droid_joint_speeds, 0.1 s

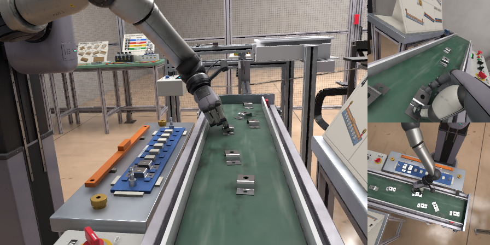R joints 105 18 42 88 66 73 -8, 587 -138 915, 45 5 -89, 12 -99 0, 17, tips 13 19 105, 13 59 105, 5 37 62, -8 34 56. Torso joints 830. Base. Camera 609 -908 1138, -16 95 -26, 99 15 -5

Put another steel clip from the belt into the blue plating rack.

[0.13, 0.04, 0.04, 0.10, 0.07, 0.06, -0.05, 0.99, 0.001, -0.007, 0.011, 0.000, 0.015, 0.010, 0.000, 0.000, -0.010, 0.000, 0.000, -0.011, 0.000, 0.000, 0.000, 0.00]
